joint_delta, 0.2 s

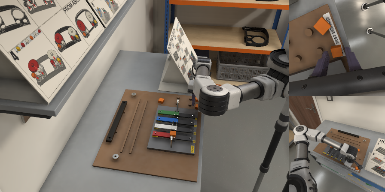R joints -48 99 98 138 90 78 9, 543 -114 37, 0 0 -100, -99 15 0, 38. Torso joints 653. Base. Camera 573 1006 915, 17 -78 -60, -98 -20 -2

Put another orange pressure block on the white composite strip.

R501497509500509496499500 B500500500
